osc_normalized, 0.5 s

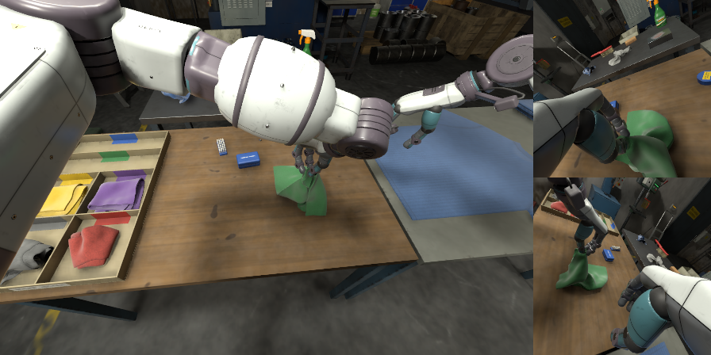R 626 -432 1028, 0 0 -100, 61 79 0, 44, tips 21 26 153, 30 90 154, 6 90 154. L 586 -175 968, 0 0 -100, -90 -43 0, 0, tips 17 -48 152, 31 -67 154, 5 -71 154. Base. Head -6 50. Camera 204 -8 1409, 63 -6 -77, -10 -100 0

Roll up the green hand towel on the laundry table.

[-0.109, 0.078, -0.081, -0.007, -0.007, -0.312, 0.26, 0.000, 0.000, 0.000, 0.000, 0.000, 0.000, 0.000, 0.000, 0.000, 0.167, 0.090, -0.203, -0.001, -0.007, -0.490, 1.00, 0.000, 0.000, 0.000, 0.000, 0.000, 0.000, 0.000, 0.000, 0.000, 0.000, 0.000, 0.000, 0.000, 0.000]
